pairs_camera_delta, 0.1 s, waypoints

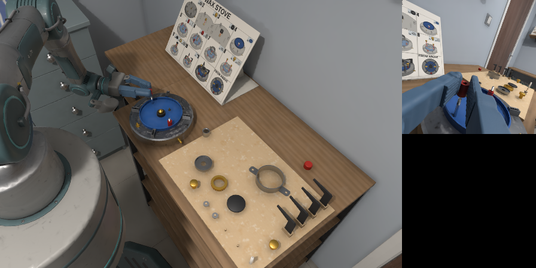R -185 -148 1113, 98 15 -13, -20 77 -60, 14. Camera 893, -1 -62 -78

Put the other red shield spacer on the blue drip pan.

position x=+1 y=+2 z=+1 rotation rx=-0.2 ry=-0.7 rz=+0.6 grip=-3
